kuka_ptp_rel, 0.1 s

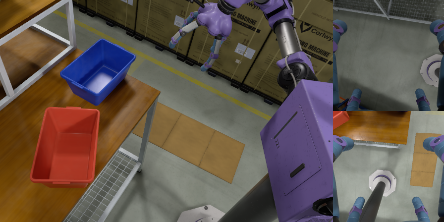R joints 38 94 131 -122 130 -28, 394 -400 401, 31 -3 -95, -88 -39 -27, 174, tips 0 -97 179, 97 0 179, 0 97 179, -97 0 179. L joints 45 114 143 -104 109 -50, 354 373 429, 46 17 -87, 47 -88 8, 195, tips 0 110 179, 110 0 179, 0 -110 179, -110 0 179. Camera 600 435 1075, -12 -61 -79, -99 -1 17

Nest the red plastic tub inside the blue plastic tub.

R: PTP_REL {A1 -0.59, A2 -4.40, A3 -3.10, A4 0.27, A5 -0.81, A6 -0.95}
R: GRIP(159.8)
R: SET_thumb({thumb_x 0.0, thumb_y 1.2, thumb_z 0.7})
R: SET_index({index_x -3.5, index_y 0.0, index_z 0.7})
R: SET_middle({middle_x 0.0, middle_y -3.5, middle_z 0.7})
R: SET_ring({ring_x 3.5, ring_y 0.0, ring_z 0.7})
